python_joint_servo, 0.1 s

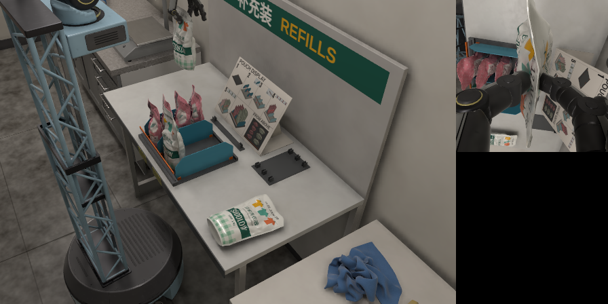R joints -17 34 1 124 1 24 17, 551 168 488, -4 1 -100, 100 1 -4, 1, tips 0 -12 176, 30 95 177, 0 12 178, -30 94 176. Torso joints 989. Camera -361 -1431 1301, 44 61 -66, 81 -59 0
arm.servo_j([-0.300, 0.599, 0.023, 2.161, 0.016, 0.419, 0.298])
arm.gripper.move(0.001)
arm.move_thumb(0.000, -0.012, 0.176)
arm.move_index(0.030, 0.095, 0.177)
arm.move_middle(0.000, 0.012, 0.178)
arm.move_ring(-0.030, 0.094, 0.176)
torso.move(0.989)

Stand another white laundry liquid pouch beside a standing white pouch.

arm.servo_j([-0.208, 0.569, 0.026, 2.237, 0.011, 0.400, 0.231])
arm.gripper.move(0.000)
arm.move_thumb(0.000, 0.003, 0.169)
arm.move_middle(0.000, -0.009, 0.167)
arm.move_ring(-0.030, 0.095, 0.177)
